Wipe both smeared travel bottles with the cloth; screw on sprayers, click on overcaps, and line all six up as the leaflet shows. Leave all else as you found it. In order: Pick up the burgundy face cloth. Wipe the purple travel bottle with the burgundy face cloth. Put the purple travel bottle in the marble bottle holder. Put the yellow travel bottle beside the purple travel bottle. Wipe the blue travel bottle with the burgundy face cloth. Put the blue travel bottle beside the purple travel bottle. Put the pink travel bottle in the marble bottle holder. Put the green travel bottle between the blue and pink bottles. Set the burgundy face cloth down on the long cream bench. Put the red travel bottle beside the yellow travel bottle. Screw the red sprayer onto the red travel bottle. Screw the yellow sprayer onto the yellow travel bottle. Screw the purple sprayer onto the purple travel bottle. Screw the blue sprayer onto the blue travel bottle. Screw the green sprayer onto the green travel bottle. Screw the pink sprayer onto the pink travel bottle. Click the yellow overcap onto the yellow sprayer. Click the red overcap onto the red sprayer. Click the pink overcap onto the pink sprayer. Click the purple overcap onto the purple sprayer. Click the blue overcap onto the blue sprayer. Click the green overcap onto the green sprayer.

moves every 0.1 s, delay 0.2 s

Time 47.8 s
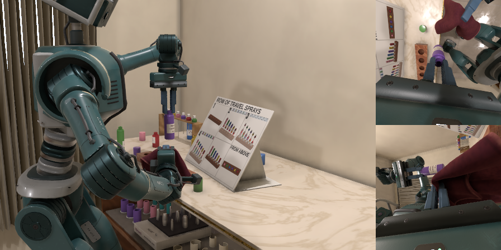C511 R484579563495474596499597526005e462560447 L485557591500600500408500460016e482506666

B481525481
B479529478
B477532476
B475535474
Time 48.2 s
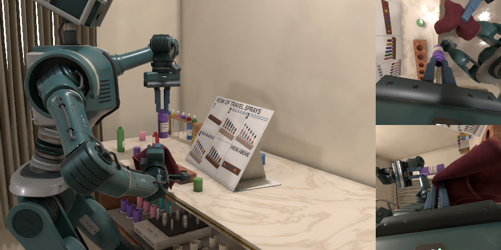C511 R476579568499474597500597526005e450560453 L479557596500600500407500464016e479506672

B474537473
B473539471
B472539470
B472539470
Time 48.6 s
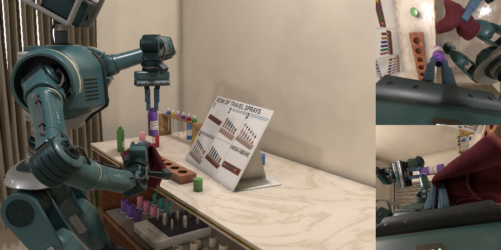C511 R465579577506474596502597526005e430560465 L470557605500600500404500471016e475506680

B472540470
B472540471
B473539472
B474536473
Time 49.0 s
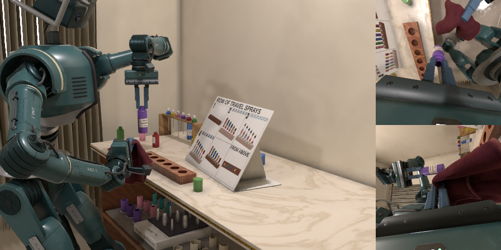C511 R453579588515474596504597525005e408560479 L460557615500600500402500479016e472506690

B476534474
B477532476
B479529478
B482525481
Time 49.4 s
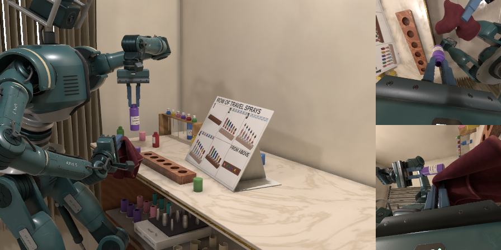C511 R443579600522474594506597525005e389560495 L452557626500600500401500487016e470506699

B485522484
B487518487
L501500500 B490513489
B493509493
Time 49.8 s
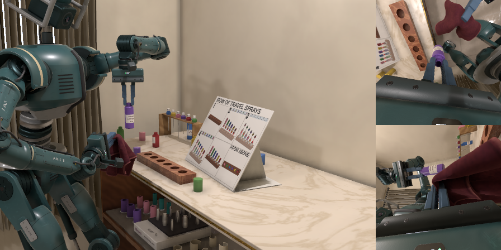C511 R436579609528474593507597525005e377560506 L447557634500600500400500493016e469506706

hold
hold
hold
hold
